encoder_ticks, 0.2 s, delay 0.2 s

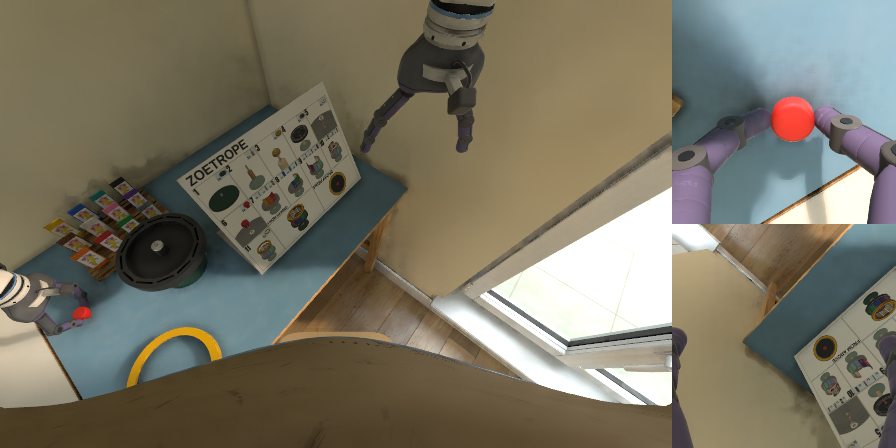R joints 123 8 -103 87 -84 33 77, 392 -118 1103, 0 0 -100, 0 100 0, 126, tips 0 -74 146, 0 74 147. L joints 71 80 -118 82 -42 3 103, 223 597 757, 0 0 -100, -99 -17 0, 27, tips 0 28 146, 0 -16 147. Torso joints 536. Base. Camera 86 3 1389, 50 0 -86, 0 -100 0
3452,2143,876,3041,1092,2418,2923,126,0,-74,146,0,74,147,2851,2962,700,2977,1574,2079,3223,27,0,28,146,0,-16,147,536,0,0,2048

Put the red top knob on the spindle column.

3452,2144,876,3042,1092,2418,2923,126,0,-74,146,0,74,147,2886,2994,720,3010,1521,2066,3216,7,0,-2,133,0,23,122,536,0,0,2048
